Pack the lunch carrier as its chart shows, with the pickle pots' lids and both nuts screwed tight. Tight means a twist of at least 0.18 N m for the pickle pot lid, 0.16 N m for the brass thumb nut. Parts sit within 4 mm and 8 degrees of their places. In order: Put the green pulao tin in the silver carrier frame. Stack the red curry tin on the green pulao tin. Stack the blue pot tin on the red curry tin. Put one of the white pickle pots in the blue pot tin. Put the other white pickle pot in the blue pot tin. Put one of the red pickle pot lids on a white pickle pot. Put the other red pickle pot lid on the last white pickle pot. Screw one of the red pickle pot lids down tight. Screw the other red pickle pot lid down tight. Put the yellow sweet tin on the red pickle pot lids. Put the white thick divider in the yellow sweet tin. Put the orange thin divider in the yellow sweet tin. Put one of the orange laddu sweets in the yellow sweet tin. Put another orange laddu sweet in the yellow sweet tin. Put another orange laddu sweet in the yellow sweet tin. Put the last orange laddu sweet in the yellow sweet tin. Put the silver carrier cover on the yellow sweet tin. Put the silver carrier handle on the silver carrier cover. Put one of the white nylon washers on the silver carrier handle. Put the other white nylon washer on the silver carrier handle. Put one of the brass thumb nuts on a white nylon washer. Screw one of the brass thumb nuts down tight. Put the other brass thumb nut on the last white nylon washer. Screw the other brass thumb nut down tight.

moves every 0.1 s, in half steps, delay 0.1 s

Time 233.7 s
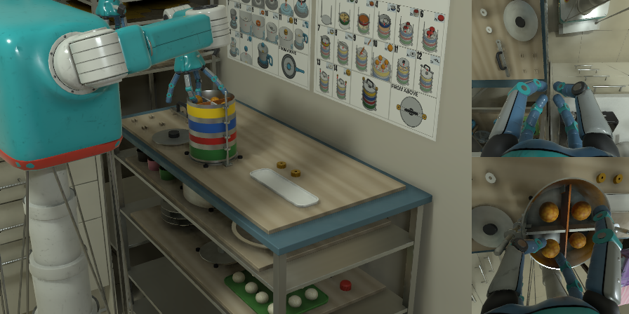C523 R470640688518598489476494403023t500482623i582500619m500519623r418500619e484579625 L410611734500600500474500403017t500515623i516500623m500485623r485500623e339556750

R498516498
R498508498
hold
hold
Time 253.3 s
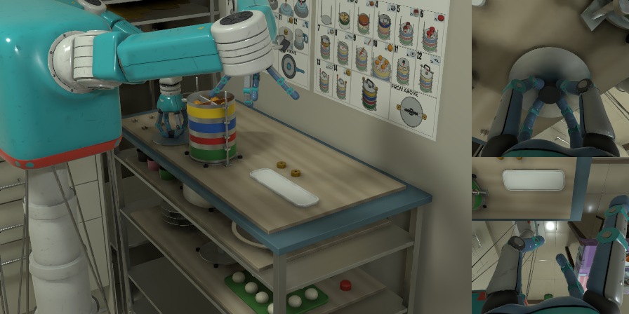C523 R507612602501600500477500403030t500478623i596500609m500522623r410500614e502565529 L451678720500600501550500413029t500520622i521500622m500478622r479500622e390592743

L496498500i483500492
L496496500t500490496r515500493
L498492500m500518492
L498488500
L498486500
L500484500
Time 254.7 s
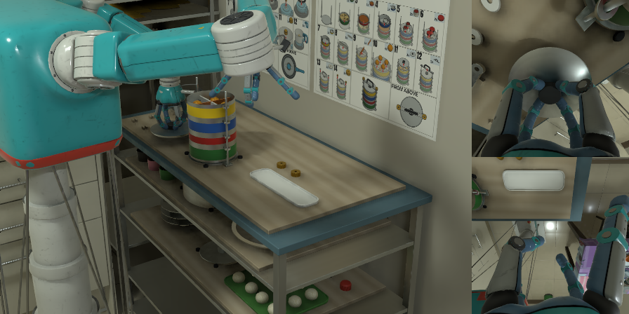C523 R507612602501600500477500403030t500478623i596500609m500522623r410500614e502565529 L450671720500600501550501413028t500520622i521500622m500478622r479500621e389587745

hold
hold
L498496500
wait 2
L498472500
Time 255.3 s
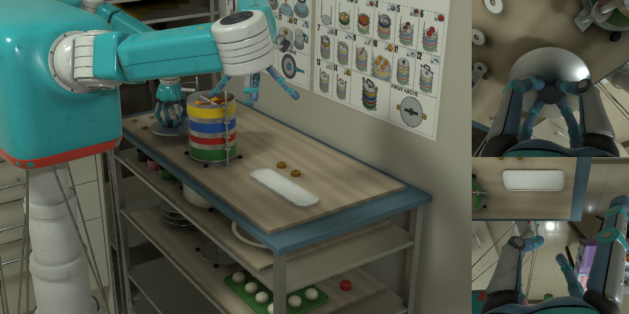C523 R507612602501600500477500403030t500478623i596500609m500522623r410500614e502565529 L450670720500600501550501413028t500520622i521500622m500478622r479500621e389587745

L498446500
L500420498e493450505
L500400498e491440507
L500388498e486436505
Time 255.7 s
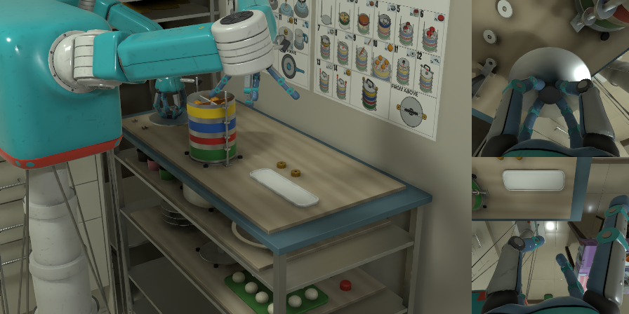C523 R507612602501600500477500403030t500478623i596500609m500522623r410500614e502564529 L450657720500600501550501413028t500520622i521500622m500478622r479500621e387577746

L498390500
L498390500
L500390498
L500410496498498500500
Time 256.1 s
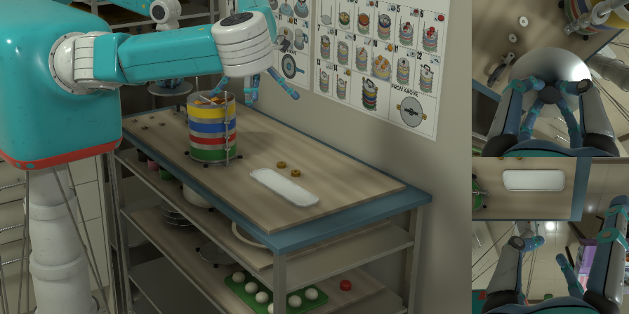C523 R507612602501600500477500403030t500478623i596500609m500522623r410500614e502565529 L450634720500600501550501413028t500520622i521500622m500478622r479500621e384565746

L503432494498496500500
L508458479500488500500
L518480455500476500500
L531490431500462500500
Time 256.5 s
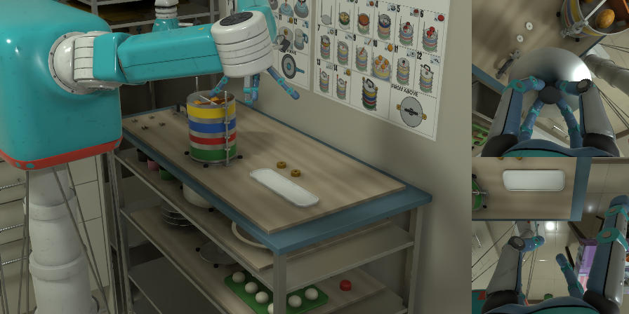C523 R507612602501600500477500403030t500478623i596500609m500522623r410500614e502565529 L452622717500600500556500417028t500520622i521500622m500478622r479500621e386561744

L540494413500452500500
L545496406500448500500e571488450
L545496402500446500500e569488444
L543494404500446498500e568488438
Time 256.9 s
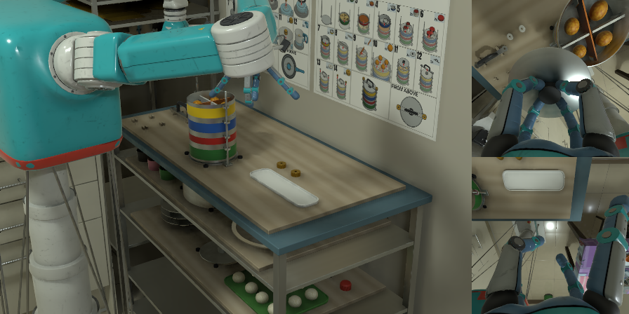C523 R507612602501600500477500403030t500478623i596500609m500522623r410500614e502565529 L461621698500600500582500443028t500520622i521500622m500478622r479500621e401558733

L541496409500450498500
L533496429500460500500
L521494450498472500500
L508494475498486498500
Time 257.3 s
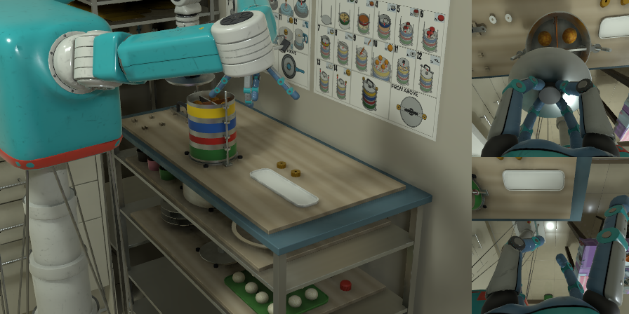C523 R507612602501600500477500403030t500478623i596500609m500522623r410500614e502565529 L469621680499600500596501473028t500520622i521500622m500478622r479500621e412558722

hold
hold
L500496500500500500500
hold
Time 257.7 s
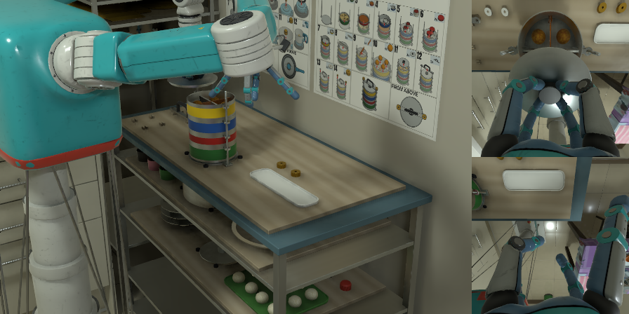C523 R507612602501600500477500403030t500478623i596500609m500522623r410500614e502565529 L470621678500600500597500477028t500520622i521500622m500478622r479500621e412557721

hold
hold
L517500512
L536504523502500500500
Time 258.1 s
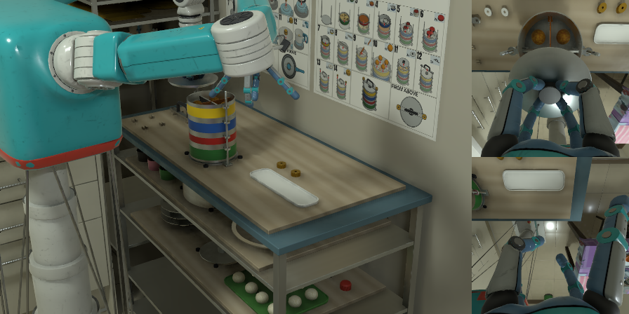C523 R507612602501600500477500403030t500478623i596500609m500522623r410500614e502565529 L472621679500600499597500477028t500520622i521500622m500478622r479500621e413558721

L546512526
L546520526502502500500
L531536517
L511548507
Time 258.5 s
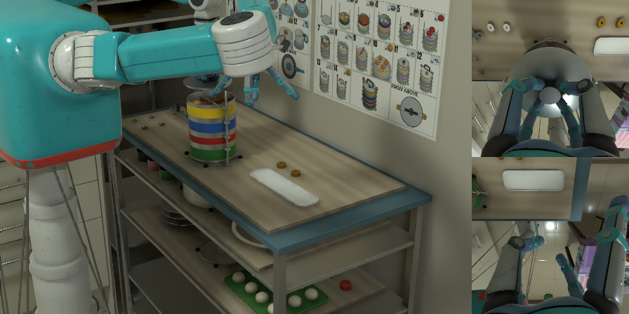C523 R507612602501600500477500403030t500478623i596500609m500522623r410500614e502565529 L481627684499600500597501476028t500520622i521500622m500478622r479500621e417564717

L502542502
L498530500
L498520500
L498516498
